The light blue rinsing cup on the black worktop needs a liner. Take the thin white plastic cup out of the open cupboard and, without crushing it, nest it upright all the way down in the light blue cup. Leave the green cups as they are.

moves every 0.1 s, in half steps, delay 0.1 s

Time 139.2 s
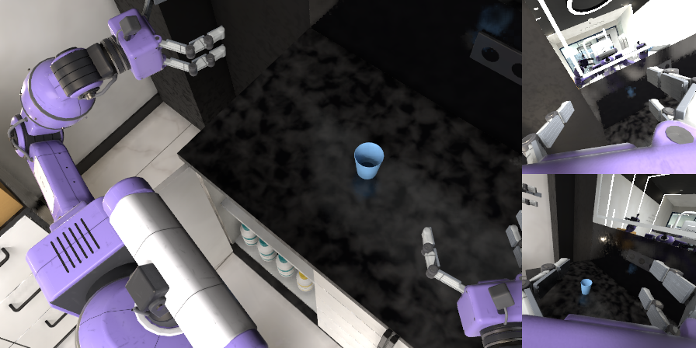C562 R558710330492507599600502508128e544784242 L453682426585507553551516416128e348742406

hold
L500516498498502502500
L502542494496504506500
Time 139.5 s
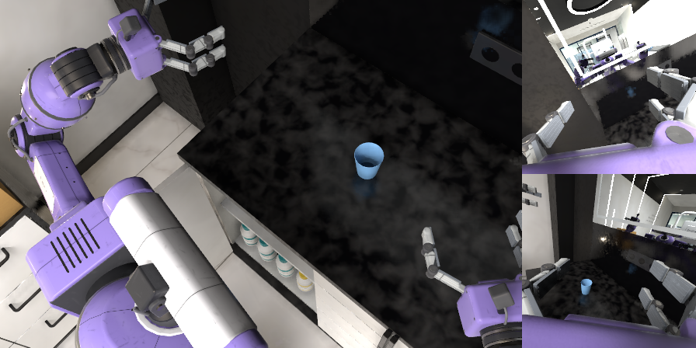C562 R558710330492507599600502508128e544784242 L453682426585507553551516416128e348742406

L503572492491506511500
L503594488489508515500
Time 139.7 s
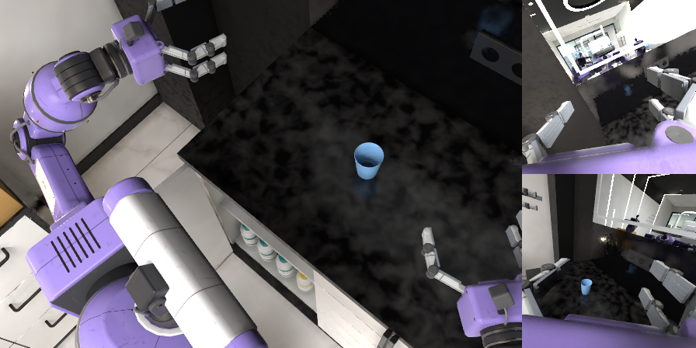C562 R558710330492507599600502508128e544784242 L453688425585511551549515414128e347745406

L501604484487510515500
L497610482487512517500
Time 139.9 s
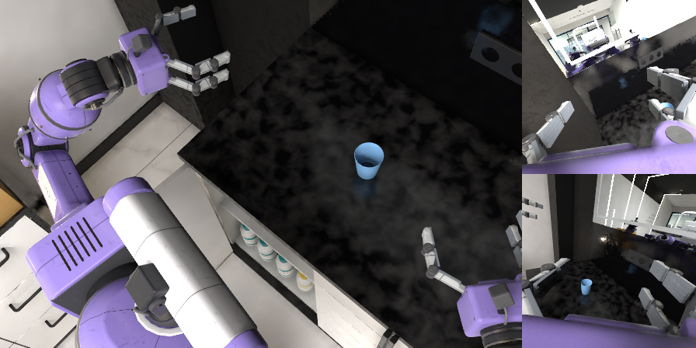C562 R558710330492507599600502508128e544784242 L453699424586518548545515412128e347751404

L493612481487514519500
L491610479487514519500
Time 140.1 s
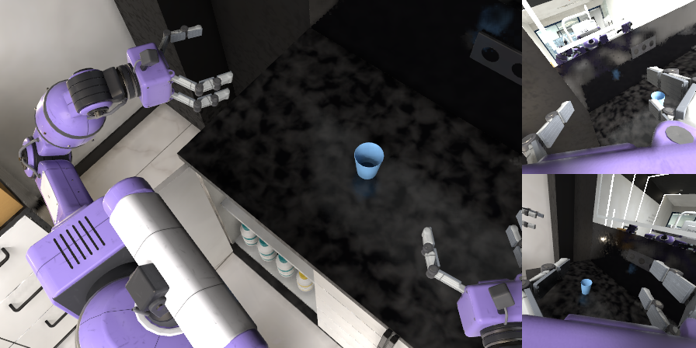C562 R558710330492507599600502508128e544784242 L453711422587526542540513409128e346758401

L488608477487514519500
L482608477488516521500
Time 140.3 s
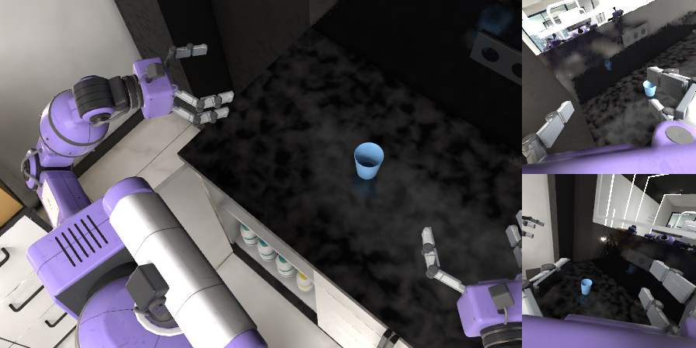C562 R558710330492507599600502508128e544784242 L452723420587533537535511407128e344765397

L478606474488516521500
L472606472488516521500
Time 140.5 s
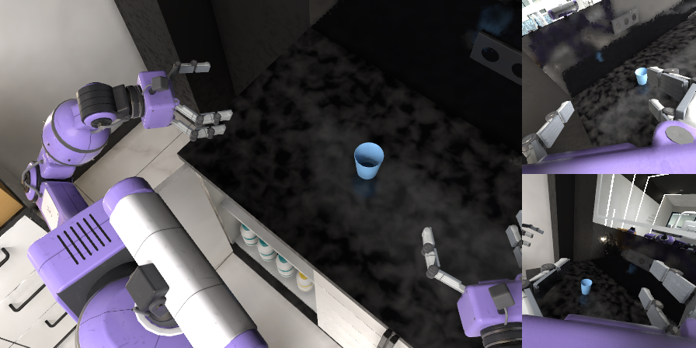C562 R559710330492507599600502508128e544784242 L450732418586539531530511405128e342772392

L466602470491518519500
L460598467491520519500
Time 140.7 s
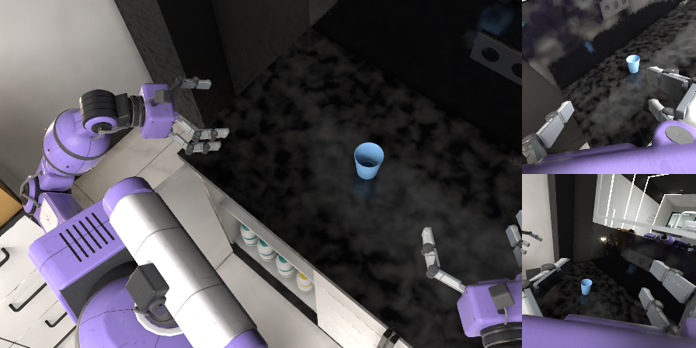C562 R558710330492507599600502508128e544784242 L446746414584548523521509403128e340777386

L454594465491520519500
L448592464491520519500
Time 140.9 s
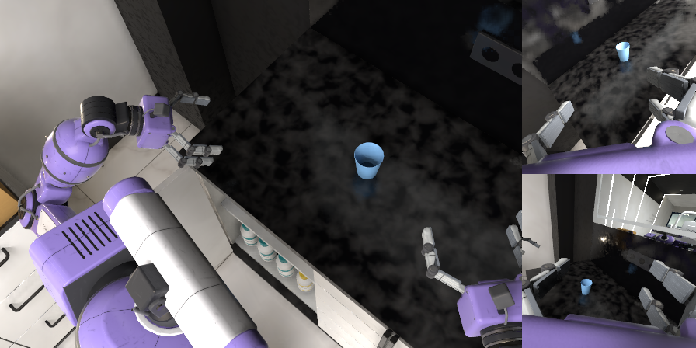C562 R558710330492507599600502508128e544784242 L442757410582555515513507401128e337782379

L443588460493518520500
L437582457493518518500
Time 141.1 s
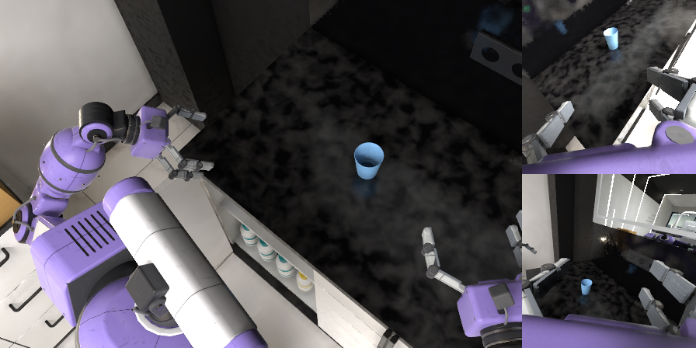C562 R558710330492507599600502508128e544784242 L436767406579560507505505400128e334785371

L435578455493518516500
L435576453493516514500
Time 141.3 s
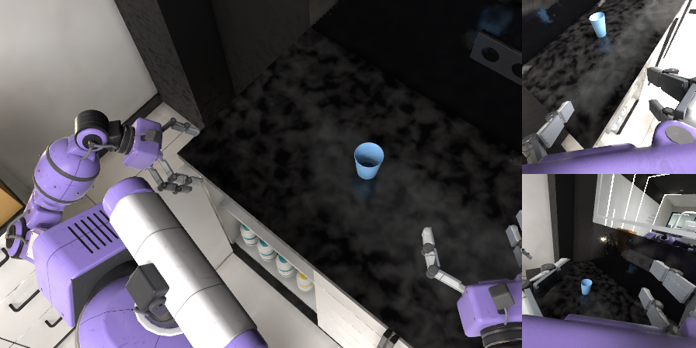C562 R558710330492507599600502508128e544784242 L429776401576565500498503400128e330787362

L441580454493512512500
L449586452493506510500
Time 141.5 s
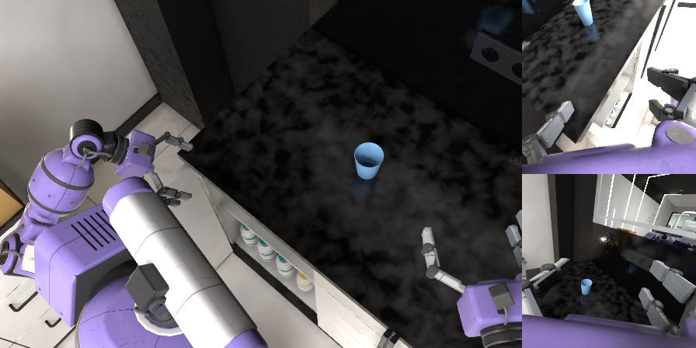C562 R558710330492507599600502508128e544784242 L422784396573568495493500400128e327789353

L471592456493498508500
L497598462494492506500
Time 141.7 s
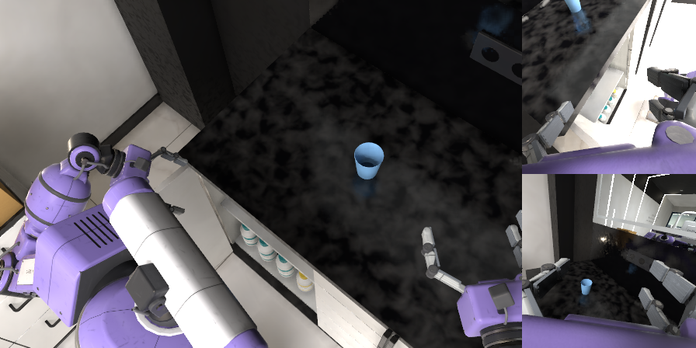C562 R558710330492507599600502508128e544784242 L417794391571570492491498400128e325791342

L520600471494486504500
L536600478494480502500e543544423
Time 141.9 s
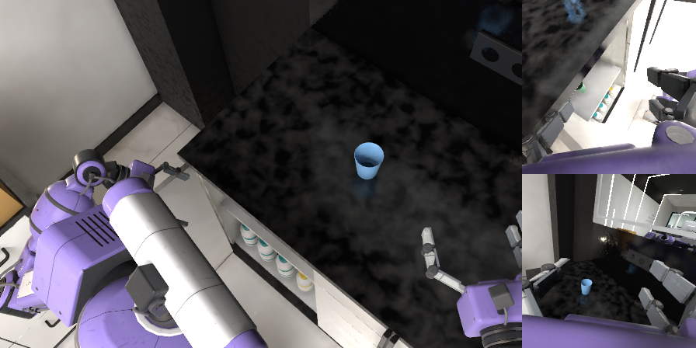C562 R558710330492507599600502508128e544784242 L417805387571570493495495400128e327794331

L547596485494476498500e557548426
L555592494496476496500e565546432
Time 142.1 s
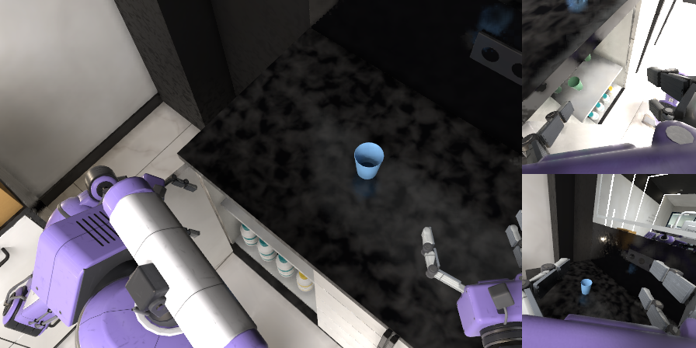C562 R558710330492507599600502508128e544784242 L422816385571570497503493400128e331798323

L562588500496474494500
L568584505497474492500
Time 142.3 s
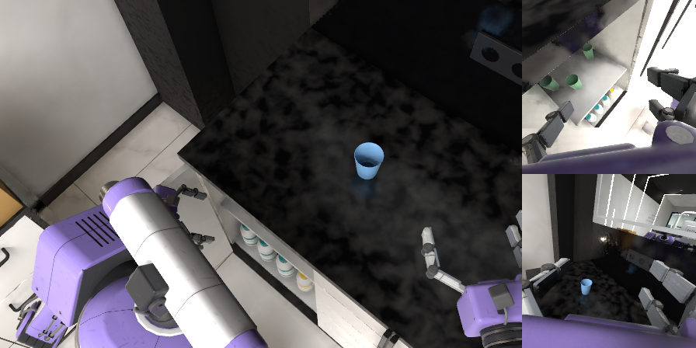C562 R558710330492507599600502507128e544784242 L426824384573569501510492401128e338803315

L569582511499474490500
L573578517501474488500
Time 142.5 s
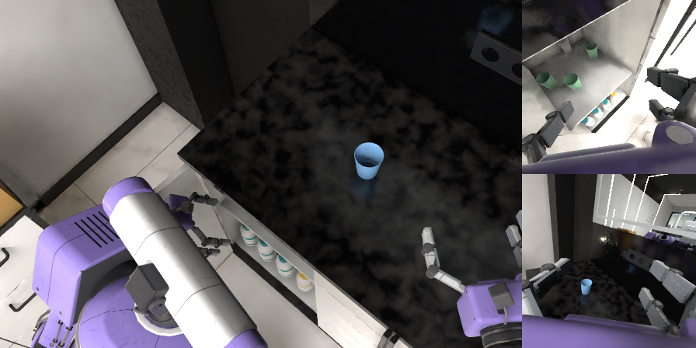C562 R558710330492507599600502507128e544784242 L434833385574566507519490402128e346808309

L575574523503474484500e593532454
L576568531505474482500
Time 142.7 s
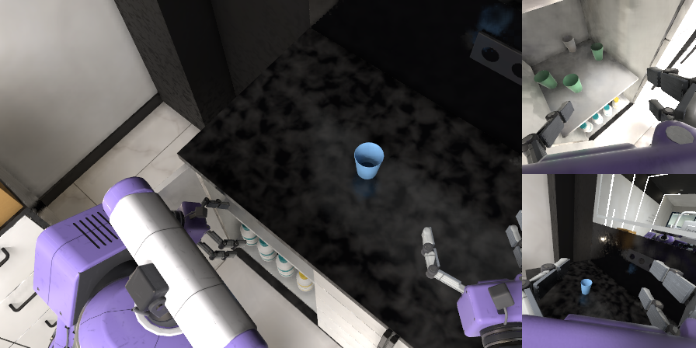C562 R558710330492507599600502507128e544784242 L444844387577562516529489405128e355811303

L568558533505476482500
L556544532505482484500
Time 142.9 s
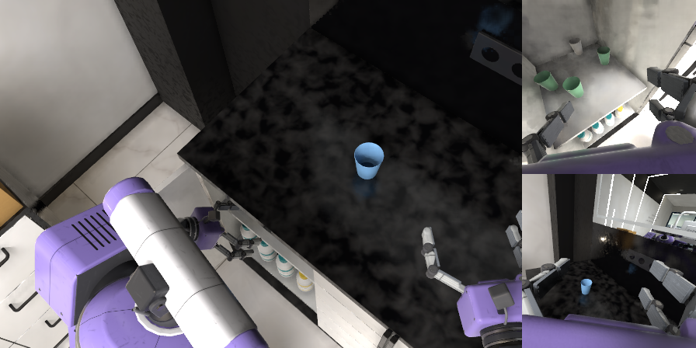C562 R559710330492507599600502507128e544784242 L452851390579556525537488408128e365815299

L534526524505488490500
L515510513
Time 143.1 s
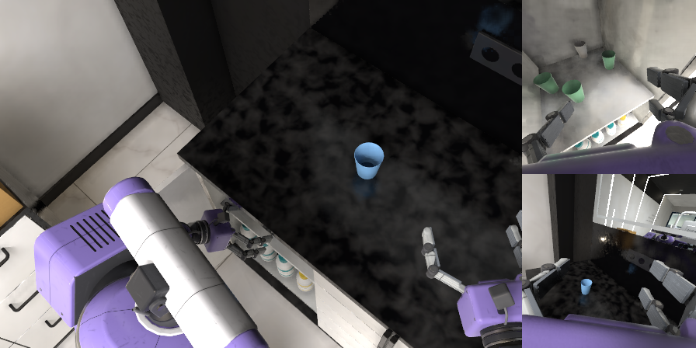C562 R559710330492507599600502507128e544784242 L458855393581551530541487410128e371816298

L502502506502498498500
hold
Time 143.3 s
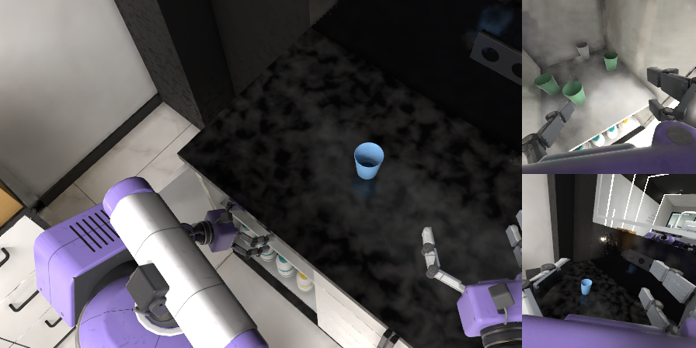C562 R559710330492507599600502508128e544784242 L459856394581550532543488410128e374817298

hold
hold
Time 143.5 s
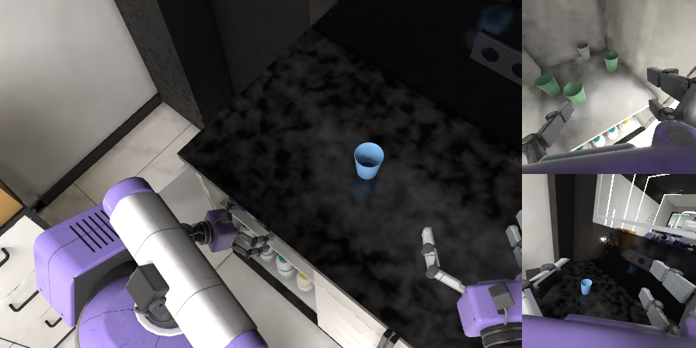C562 R558710330492507599600502508128e544784242 L459856394581549532543488410128e373817298

L500500500
hold
R500498500 L500498500
Re508500501 Le504510498
Re514502501 Le504518496
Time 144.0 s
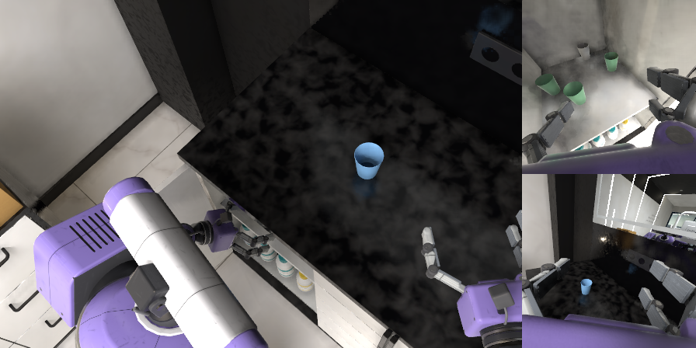C562 R558710330492507599600502508128e544784242 L459856394581549532543488410128e373817298

Re516504501 Le502522498
Re518502501 Le500524500
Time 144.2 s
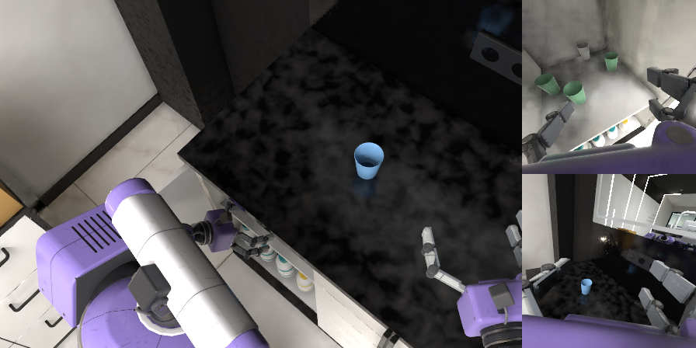C562 R559710330492507599600502508128e545784242 L459856394581550532543488410128e374819298

Re520504501 Le500528500
Re520504503 Le500532500
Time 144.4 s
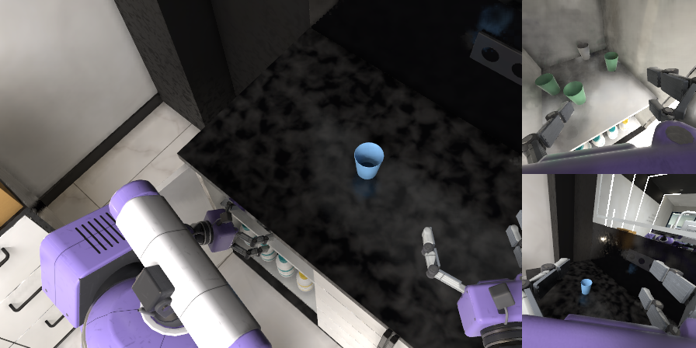C562 R559710330492507599600502508128e547784242 L459856394581550532543488410128e374821298

Re522504504 Le500534502
R500498500e522504502 L502498500e498536502
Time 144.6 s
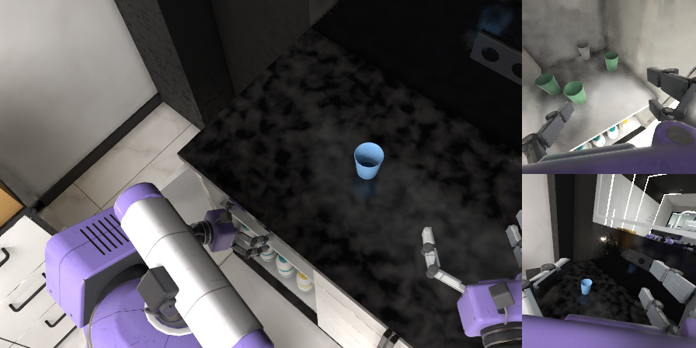C562 R559710330492507599600502508128e549785243 L459856394581550532543488410128e374825298

Re522504502 Le498538504
Re520504501 Le500538504
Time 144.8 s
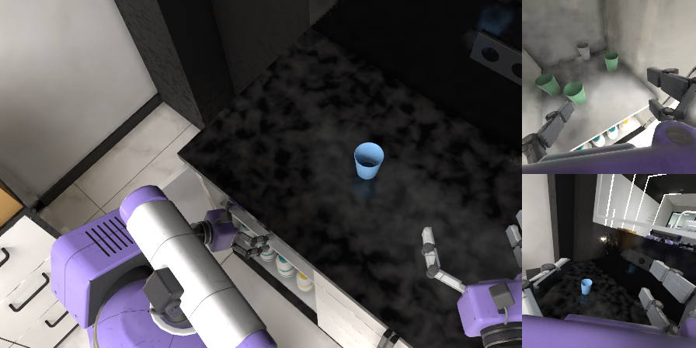C562 R559710330492507599600502508128e552785243 L459856394581550532543488410128e374829298

Re520504501 Le500538504
Re518504503 Le500538506
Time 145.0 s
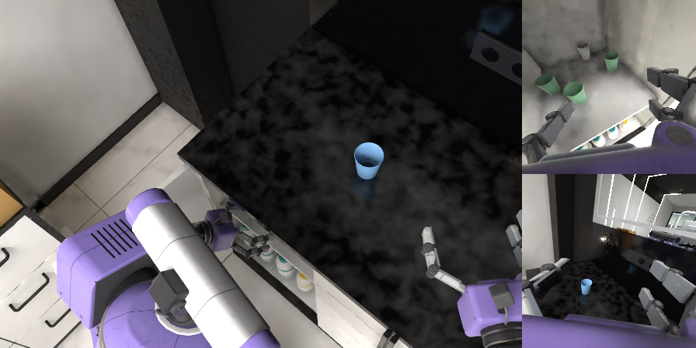C562 R559710330492507599600502507128e554785243 L459856394581550532543488410128e374833298

Re518504501 Le500538506
Re516504501 Le499538508
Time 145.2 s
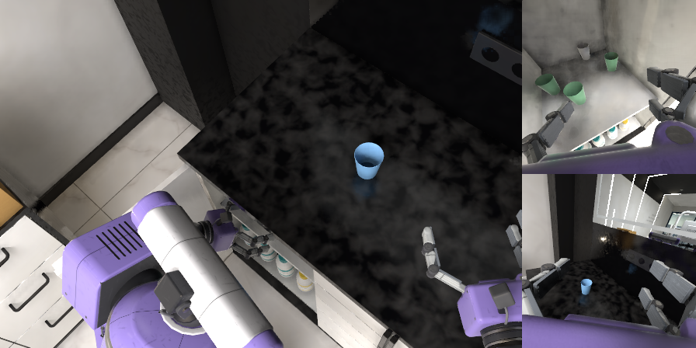C562 R559710330492507599600502507128e556786243 L459856394581550532543488410128e374837299

R500500500e514504501 L500500500e499534508
Re512504501 Le499530508
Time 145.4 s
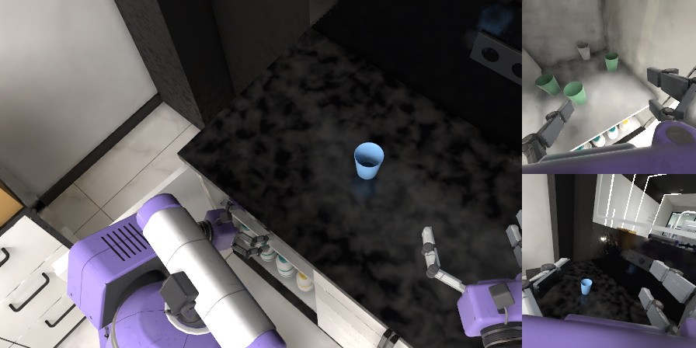C562 R559710330492507599600502507128e558786243 L459856394581550532543488410128e374841300

R500502500e510504501 L500502500e500528506
R500502500e508504501 Le502524506
